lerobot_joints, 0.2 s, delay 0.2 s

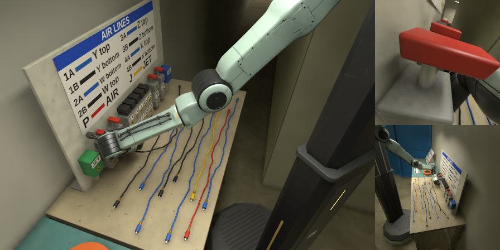R joints -74 37 33 -42 -90 146, 397 493 39, 32 11 -94, 53 -85 8, 1, tips 19 41 129, 25 67 132, 8 55 75, -14 52 67. Torso joints 823. Base. Camera -316 602 762, 66 -36 -66, -48 -88 0
{"j1.pos": -73.8, "j2.pos": 37.5, "j3.pos": 32.8, "j4.pos": -42.1, "j5.pos": -89.7, "j6.pos": 145.5, "grip.pos": 0, "thumb_x.pos": 18.5, "thumb_y.pos": 41.1, "thumb_z.pos": 129.1, "index_x.pos": 24.7, "index_y.pos": 66.9, "index_z.pos": 132.0, "middle_x.pos": 8.1, "middle_y.pos": 54.5, "middle_z.pos": 75.0, "ring_x.pos": -13.5, "ring_y.pos": 51.5, "ring_z.pos": 67.1, "t1.pos": 822.9, "forward.pos": 0.0, "left.pos": 0.0, "turn_left.pos": 0.0}

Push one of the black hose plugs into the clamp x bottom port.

{"j1.pos": -73.8, "j2.pos": 37.8, "j3.pos": 32.3, "j4.pos": -42.1, "j5.pos": -89.6, "j6.pos": 145.6, "grip.pos": 5, "thumb_x.pos": 19.3, "thumb_y.pos": 37.3, "thumb_z.pos": 129.0, "index_x.pos": 24.8, "index_y.pos": 71.2, "index_z.pos": 132.1, "middle_x.pos": 8.1, "middle_y.pos": 54.5, "middle_z.pos": 75.1, "ring_x.pos": -13.6, "ring_y.pos": 51.4, "ring_z.pos": 67.1, "t1.pos": 822.8, "forward.pos": 0.1, "left.pos": 0.0, "turn_left.pos": 0.0}
